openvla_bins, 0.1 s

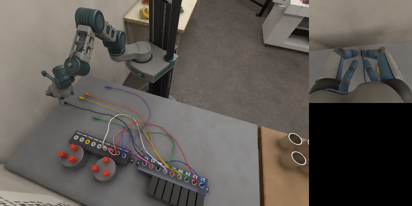R -539 -43 864, -55 30 78, 81 -6 59, 26, tips 0 -23 158, 22 0 158, 0 22 157, -22 0 157. Base. Camera 806, 2 -56 -83

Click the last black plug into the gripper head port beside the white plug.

125 130 135 132 125 127 41 128 128 128 128 128 128 128 128 128 128 128 128 128 128 128
